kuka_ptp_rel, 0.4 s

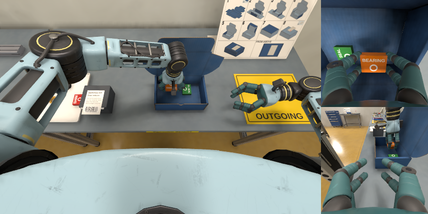R joints -14 54 8 91 124 -92 -8, 358 -302 939, 0 94 -34, 100 0 0, 32, tips 19 -24 131, 19 24 131, -19 24 131, -19 -24 131. L joints 81 4 -104 79 75 -72 -10, 464 -50 869, 13 0 -99, -1 100 0, 50, tips 18 32 131, 19 -35 131, -19 -35 131, -19 31 131. Torso joints 740. Base. Head 0 66. Camera 113 -3 1417, 40 0 -91, 0 -100 0

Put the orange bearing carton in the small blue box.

R: PTP_REL {A1 0.07, A2 -0.01, A3 -0.07, A4 -0.06, A5 -0.02, A6 0.00, A7 -0.02}
R: GRIP(31.3)
L: PTP_REL {A1 -1.05, A2 -0.77, A3 -1.32, A4 -1.65, A5 -0.40, A6 1.64, A7 -0.18}
L: GRIP(49.3)
L: SET_thumb({thumb_x 0.0, thumb_y 13.3, thumb_z 2.5})
L: SET_index({index_x 0.0, index_y -21.9, index_z 4.1})
L: SET_middle({middle_x 0.0, middle_y -20.1, middle_z 3.5})
L: SET_ring({ring_x 0.0, ring_y 20.4, ring_z 4.8})
